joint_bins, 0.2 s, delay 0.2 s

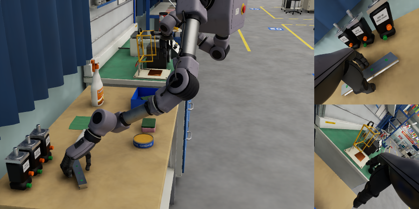R joints 2 20 127 162 110 -129, 419 -332 247, -1 -9 -100, 53 -85 7, 96, tips 15 -12 123, 26 105 124, 5 106 125, -16 106 122, -40 102 103. L joints -19 37 75 1 -35 67, 313 614 17, 0 0 -100, -65 -76 0, 56, tips 15 -11 124, 24 -82 126, 5 -82 125, -14 -82 122, -35 -82 109. Torso joints 654. Base. Camera -453 1479 750, 41 -83 -38, -89 -45 1

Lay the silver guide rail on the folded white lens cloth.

128 128 128 128 128 128 255 128 128 128 128 128 128 128 128 128 128 128 128 128 128 128 128 128 128 128 128 128 121 128 126 128 128 130 128 128 130 128 128 130 128 128 130 128 128 128 128 128
